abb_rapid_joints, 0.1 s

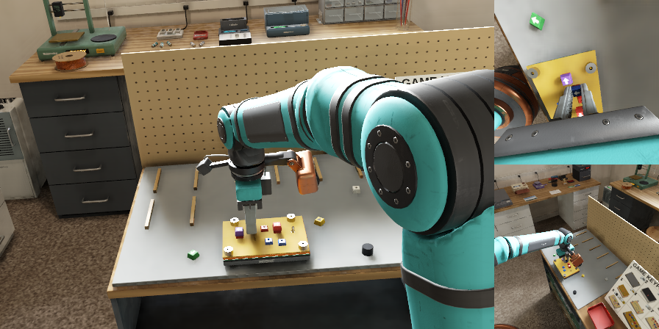R joints 4 14 101 0 65 109, 764 -45 793, 1 0 -100, 92 -38 1, 17. Base. Camera -30 287 1412, 81 -34 -49, -42 -91 -6
MoveAbsJ [3.7,13.6,101.1,0.1,64.8,108.6], vmax, fine, tool0;
g_MoveTo 17.0;
Set_base [0.0,0.0,0.0];

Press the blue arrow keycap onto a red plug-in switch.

MoveAbsJ [3.7,13.5,101.4,0.1,64.6,108.6], vmax, fine, tool0;
g_MoveTo 32.0;
Set_base [0.1,0.0,0.0];
